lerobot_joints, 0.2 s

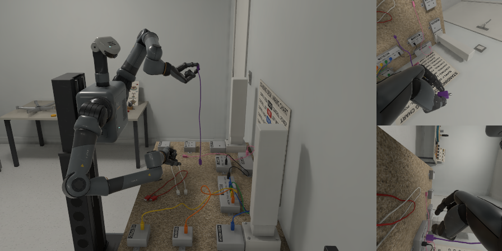R joints -12 43 -28 120 -88 33 52, 399 -19 122, 74 42 -53, -37 91 20, 11, tips 17 27 123, 25 66 125, 6 44 75, -13 40 66. L joints 146 57 -97 118 -110 92 93, 495 63 583, 91 18 37, -33 -23 92, 4, tips 17 -31 124, 24 -58 125, 6 -45 64, -14 -43 56. Torso joints 648. Base. Camera 497 -1399 808, -3 94 -34, 100 3 0
{"right_j1.pos": -11.7, "right_j2.pos": 42.6, "right_j3.pos": -28.2, "right_j4.pos": 120.4, "right_j5.pos": -87.8, "right_j6.pos": 33.3, "right_j7.pos": 52.5, "right_grip.pos": 12, "right_thumb_x.pos": 16.6, "right_thumb_y.pos": 27.2, "right_thumb_z.pos": 123.3, "right_index_x.pos": 25.2, "right_index_y.pos": 65.8, "right_index_z.pos": 125.2, "right_middle_x.pos": 5.6, "right_middle_y.pos": 44.0, "right_middle_z.pos": 75.0, "right_ring_x.pos": -13.1, "right_ring_y.pos": 40.5, "right_ring_z.pos": 66.3, "left_j1.pos": 146.0, "left_j2.pos": 56.9, "left_j3.pos": -97.3, "left_j4.pos": 117.9, "left_j5.pos": -109.8, "left_j6.pos": 91.8, "left_j7.pos": 93.1, "left_grip.pos": 4, "left_thumb_x.pos": 17.2, "left_thumb_y.pos": -31.3, "left_thumb_z.pos": 123.5, "left_index_x.pos": 24.5, "left_index_y.pos": -57.9, "left_index_z.pos": 124.8, "left_middle_x.pos": 5.6, "left_middle_y.pos": -45.0, "left_middle_z.pos": 63.6, "left_ring_x.pos": -13.6, "left_ring_y.pos": -43.1, "left_ring_z.pos": 56.3, "t1.pos": 647.7, "forward.pos": 0.0, "left.pos": 0.0, "turn_left.pos": 0.0}

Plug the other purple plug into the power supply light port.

{"right_j1.pos": -11.7, "right_j2.pos": 42.6, "right_j3.pos": -28.2, "right_j4.pos": 120.4, "right_j5.pos": -87.8, "right_j6.pos": 33.3, "right_j7.pos": 52.4, "right_grip.pos": 12, "right_thumb_x.pos": 16.7, "right_thumb_y.pos": 27.3, "right_thumb_z.pos": 123.4, "right_index_x.pos": 25.1, "right_index_y.pos": 65.8, "right_index_z.pos": 125.2, "right_middle_x.pos": 5.6, "right_middle_y.pos": 44.0, "right_middle_z.pos": 75.1, "right_ring_x.pos": -13.3, "right_ring_y.pos": 40.6, "right_ring_z.pos": 65.8, "left_j1.pos": 146.0, "left_j2.pos": 56.9, "left_j3.pos": -97.3, "left_j4.pos": 117.9, "left_j5.pos": -109.8, "left_j6.pos": 91.8, "left_j7.pos": 93.1, "left_grip.pos": 0, "left_thumb_x.pos": 19.5, "left_thumb_y.pos": -40.8, "left_thumb_z.pos": 120.9, "left_index_x.pos": 23.4, "left_index_y.pos": -48.0, "left_index_z.pos": 121.3, "left_middle_x.pos": 5.6, "left_middle_y.pos": -45.1, "left_middle_z.pos": 63.6, "left_ring_x.pos": -13.5, "left_ring_y.pos": -42.8, "left_ring_z.pos": 56.3, "t1.pos": 647.7, "forward.pos": 0.0, "left.pos": 0.0, "turn_left.pos": 0.0}
